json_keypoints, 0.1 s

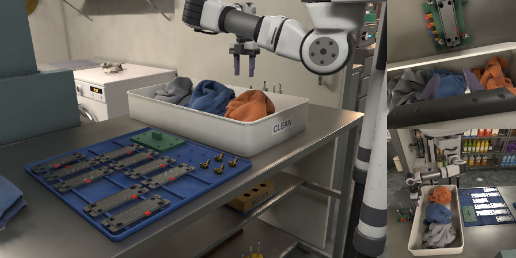R 555 -438 175, 0 0 -100, -94 33 0, 56. Base. Camera 205 821 403, 39 -86 -33, -91 -40 -3
{"arm": {"points": [554.8, -438.0, 294.6, 590.7, -450.3, 174.6, 519.1, -424.9, 174.6]}, "base": [0.0, 0.0, 0.000]}

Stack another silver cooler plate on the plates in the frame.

{"arm": {"points": [588.9, -380.9, 306.3, 624.5, -392.7, 186.2, 553.0, -367.4, 186.5]}, "base": [-0.1, 0.0, 0.000]}
